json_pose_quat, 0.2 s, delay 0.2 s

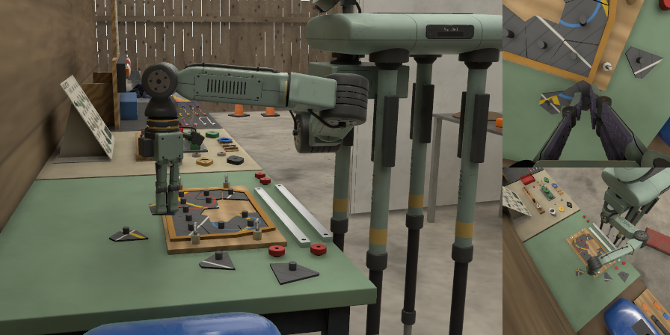R 640 297 93, 1 1 -100, -31 95 1, 12. Base. Camera 691 1445 428, -19 -96 -22, -98 20 0
{"arm": {"position": [0.640, 0.297, 0.093], "rotation": [0.005, -0.157, 0.988, 0.006], "gripper": 0.012}, "base": [0.000, 0.000, 0.000]}

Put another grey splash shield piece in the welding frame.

{"arm": {"position": [0.580, 0.241, 0.092], "rotation": [-0.002, 0.195, 0.981, 0.000], "gripper": 0.000}}
